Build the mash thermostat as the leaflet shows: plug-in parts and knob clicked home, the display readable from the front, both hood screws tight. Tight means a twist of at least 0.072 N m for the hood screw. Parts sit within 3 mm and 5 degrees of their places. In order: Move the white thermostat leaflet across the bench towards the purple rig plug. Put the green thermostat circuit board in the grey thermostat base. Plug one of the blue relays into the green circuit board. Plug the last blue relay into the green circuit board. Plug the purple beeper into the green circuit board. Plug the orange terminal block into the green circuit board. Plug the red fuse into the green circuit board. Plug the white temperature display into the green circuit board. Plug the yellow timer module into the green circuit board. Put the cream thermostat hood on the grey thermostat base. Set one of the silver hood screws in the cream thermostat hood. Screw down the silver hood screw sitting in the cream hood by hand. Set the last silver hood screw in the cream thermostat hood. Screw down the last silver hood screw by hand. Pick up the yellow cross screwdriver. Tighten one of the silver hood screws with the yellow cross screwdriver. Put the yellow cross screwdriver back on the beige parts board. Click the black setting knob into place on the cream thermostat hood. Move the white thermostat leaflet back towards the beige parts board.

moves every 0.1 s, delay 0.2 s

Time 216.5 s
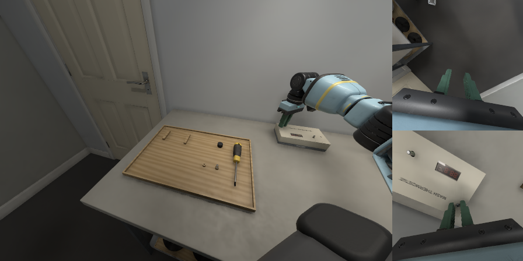C536 R606592387500600500418500443014e612543309 L337579258500600500409500458030e366535188 E475536

R501500500501446499500
R500500500501446499500e501497499
R500500500501446500500
R500500500501449500500
R500500500500468500500
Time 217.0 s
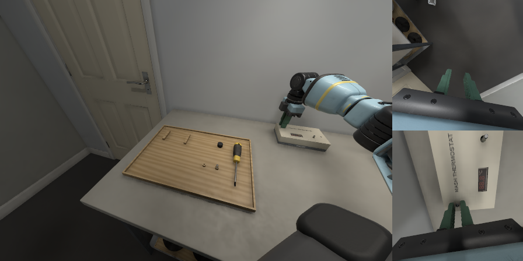C536 R606592387500600500504501400014e612542309 L337579258500600500409500458030e366535188 E475536

R500500500500492500486
R500500500500521500500
R500500500499542500500
R500500500499552500500e500499499
R500500500499554500500
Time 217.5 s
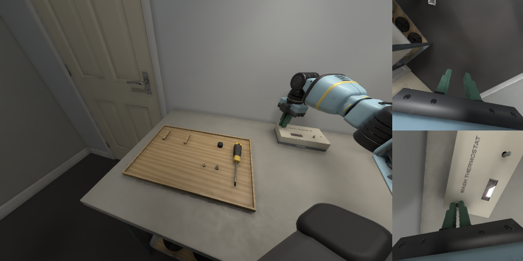C536 R606592387499600501511501401008e612543309 L337579258500600500409500458030e366535188 E475536

R500500500499554500500
R500500500499554501500
R500500500499554501500e500498500
R500500500499554501500
R500500500499554500500
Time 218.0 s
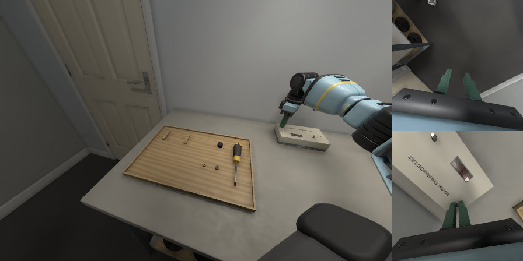C536 R606592387500600500423500437007e612543309 L337579258500600500409500458030e366535188 E475536

R500500500499554500500
R500500500499554500500
R501500500500554501500e502499499
R501500500500554501500
R501500500499554501500
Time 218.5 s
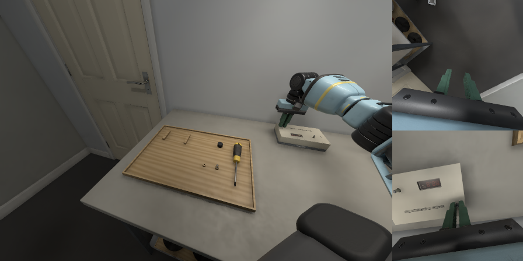C536 R606592387500600500408500540007e612543309 L337579258500600500409500458030e366535188 E475536

R501500500499555500500
R500500500499554500500e500497501
R501500500499554500500
R501500500499554500500
R501500500499554500500
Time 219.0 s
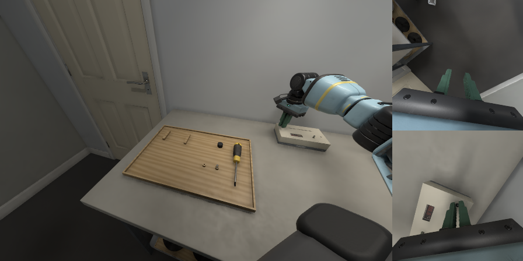C536 R606592387500600500475500597007e612543309 L337579258500600500409500458030e366535188 E475536

R501500500500554500500
R501499500500554500500
R501499500499551501500
R501499500499532500500e499497500
hold
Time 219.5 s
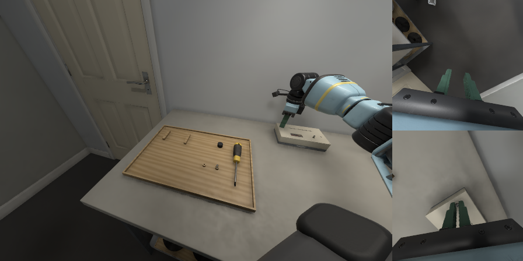C536 R606592387500600500567500574007e612544309 L337579258500600500409500458030e366535188 E475536

hold
R501499500500500500500
hold
R501499500500500500515
R501499500500500500512
R500500500
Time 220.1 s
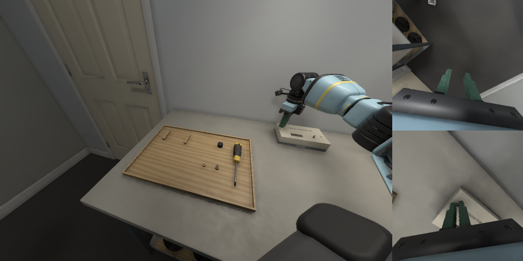C536 R606592387500600500580500560010e611543309 L337579258500600500409500458030e366535188 E475536

hold
hold
hold
hold
R500500500501476500494
R500500500501453499500
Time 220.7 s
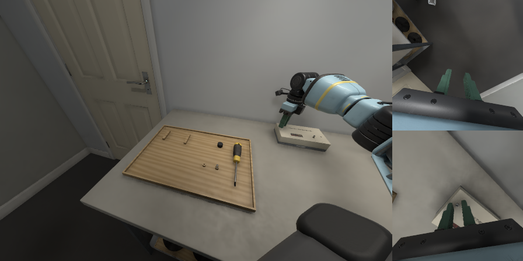C536 R607592387500600500580500560019e611543309 L337579258500600500409500458030e366535188 E475536

R500500500501444499500
R499500500501444500500
R500500500501444500500e501497499
R500500500501444499500
R500499500501443499500
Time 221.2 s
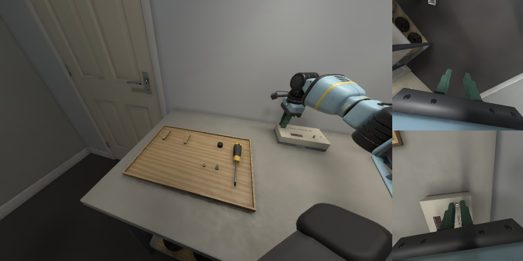C536 R606592387500600500498500600013e612543309 L337579258500600500409500458030e366535188 E475536

R500500500500443500500
R500501500500444500500
R499501500501444499500
R500500500501444499500e501496499
R501499500501443500500
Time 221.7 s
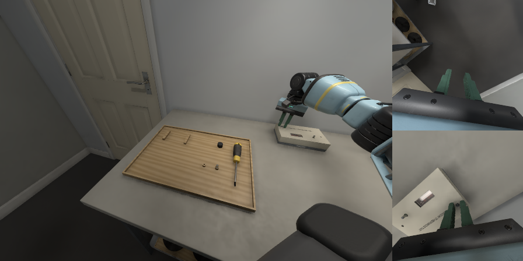C536 R606592387500600500418500557013e611543309 L337579258500600500409500458030e366535188 E475536

R500499500501443500500
R500500500501444499500
R500500500501444499500
R500500500501444499500
R500501500500443499500e499498499
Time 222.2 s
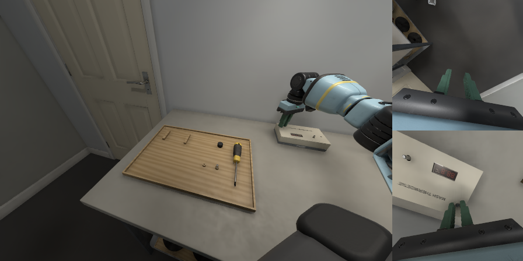C536 R606592387500600501414500449013e612543309 L337579257500600500409500458030e366535188 E475536

R500500500500447500500
R500499500500467500500
R500500500500492500486
R500500500500521500500
R500500500500544500500
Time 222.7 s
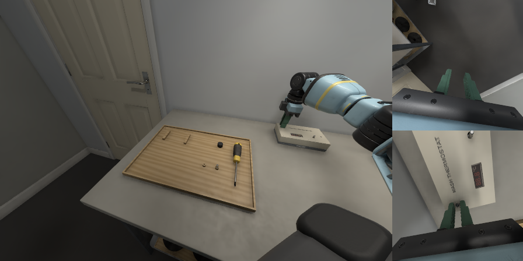C536 R606592387500600500467500406013e611543309 L337579258500600500409500458030e366535188 E475536

R500500500499554500500
R500500500499556501500e500498500
R500500501500557501500
R500500501500556500500
R500500501499556500500
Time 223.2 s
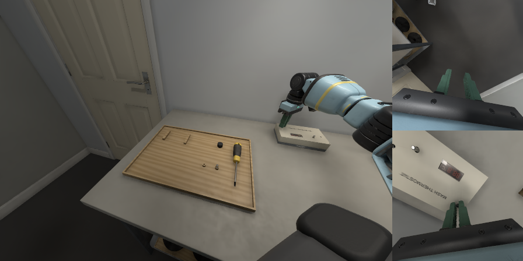C536 R606592387499600500405500470007e612543309 L337579258500600500409500458030e366535188 E475536

R500500501499557501500
R501500501500557501500e501498501
R501500501500557500500
R501499501499557500500
R501499501499556500500
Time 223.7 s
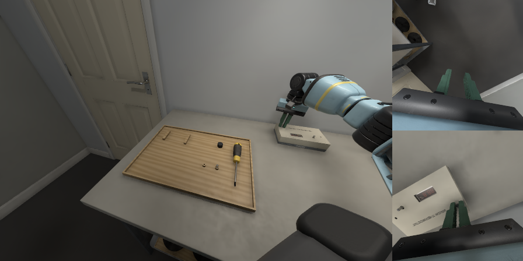C536 R606592387499600500419499559007e612543309 L337579258500600500409500458030e366535188 E475536

R501499500500556500500
R501499500500556500500e502498498
R500499500499557501500
R500499500499557501500
R500500500499557500500
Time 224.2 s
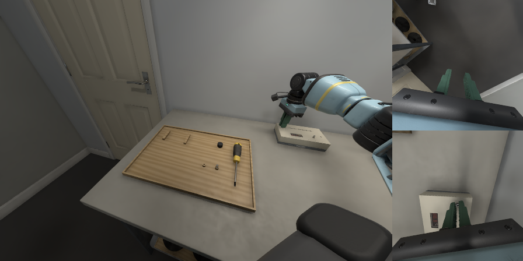C536 R606592387500600500521500598007e611543309 L337579258500600500409500458030e366535188 E475536

R500500500499553500500
R500500500500534500500
R500500500500512500500
hold
hold
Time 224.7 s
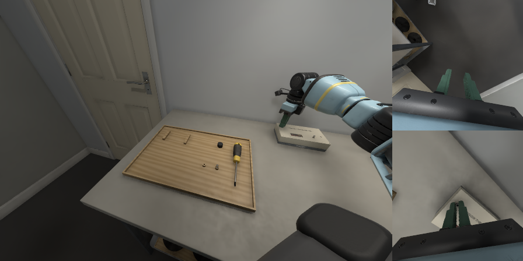C536 R606592387500600500580500560007e612544309 L337579258500600500409500458030e366535188 E475536

R500500500500500500514
R500500500500500500513
hold
hold
hold
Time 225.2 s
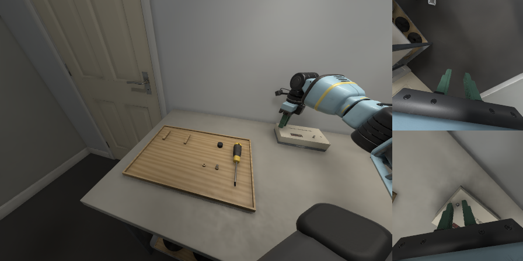C536 R606592387500600500580500560020e611544309 L337579258500600500409500458030e366535188 E475536

hold
R496492497500496500500e503494498
R490485493500491500505
R476488484500480500500
R462496475500468500500
R454500470500460500497
R450500468500457500500
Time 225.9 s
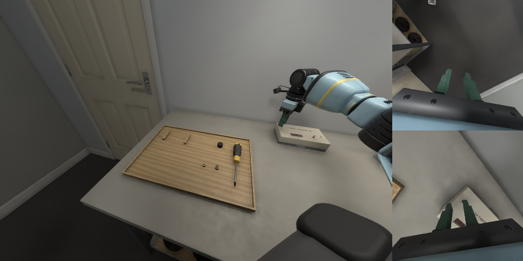C536 R599588382500600500565500576025e616543305 L337579258500600500409500458030e366535188 E475536

R448500466500455500500
R447500466500455500500e502497499
R448500466499455500500
R447500465499455501500
R446500465499455501500
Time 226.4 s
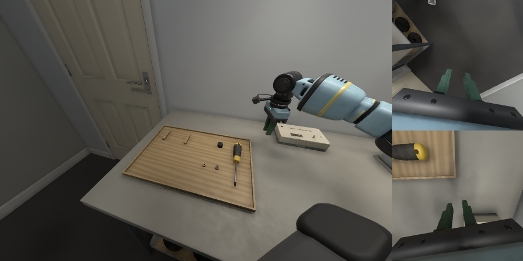C536 R572588364501600501491499600022e619543303 L337579258500600500409500458030e366535188 E475536

R446500466500454500500
R446500466500454500500e480498516
R447500467500455500500e479497516
R448500467500456500500e474498518
R448500467499456500500e468499520
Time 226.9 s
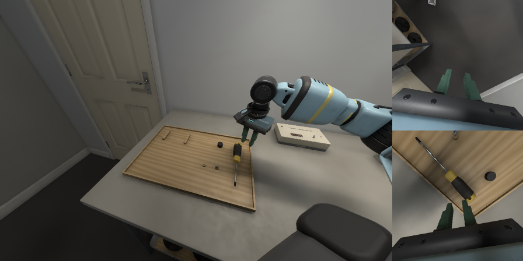C536 R544587346500600500420500560022e611542310 L337579257500600500409500458030e366535188 E475536

R452502469499459500500e469499518
R460503474500465501500
R473507482500476501500
R488513493
R498512499
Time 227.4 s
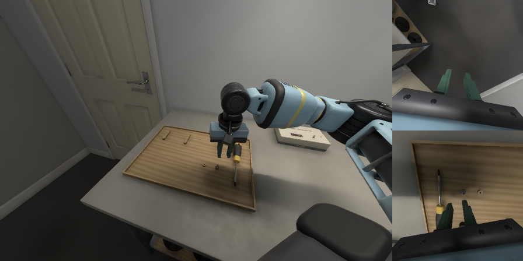C536 R520589330500600500400500490022e596543318 L337579258500600500409500458030e366535188 E475536

hold
R501500500500500500500
hold
hold
R500507502500500500496
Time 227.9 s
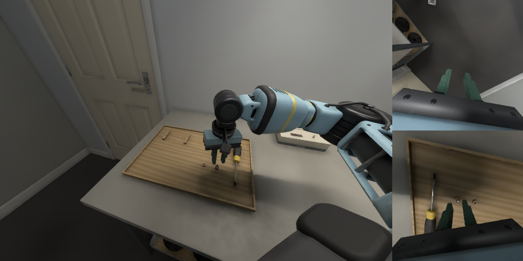C536 R519592329500600500401500486022e596544318 L337579258500600500409500458030e366535188 E475536

R500514502
R500516501
R500512501
R500507500
R500502500
